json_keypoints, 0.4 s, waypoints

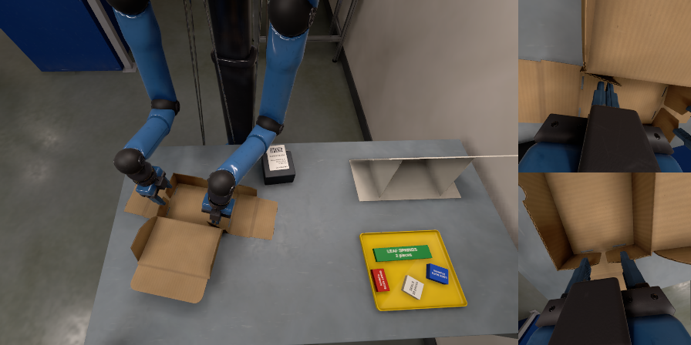R 442 -136 89, 1 10 -99, 100 1 1, 57. L 490 71 73, 21 -15 -97, 1 -99 16, 4. Base. Camera 698 253 894, -45 -8 -89, -19 98 2
{"right": {"points": [440.3, -147.9, 208.5, 403.5, -136.1, 88.6, 480.1, -135.0, 89.7]}, "left": {"points": [464.8, 89.4, 188.8, 490.3, 59.2, 74.9, 490.1, 82.9, 71.1]}, "base": [0.0, 0.0, 0.000]}

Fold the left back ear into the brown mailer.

{"right": {"points": [440.4, -148.2, 197.5, 402.7, -135.9, 77.6, 481.5, -135.1, 78.8]}, "left": {"points": [428.7, 136.5, 215.3, 453.8, 104.7, 101.6, 453.6, 131.4, 97.3]}, "base": [-0.3, -0.7, 0.000]}
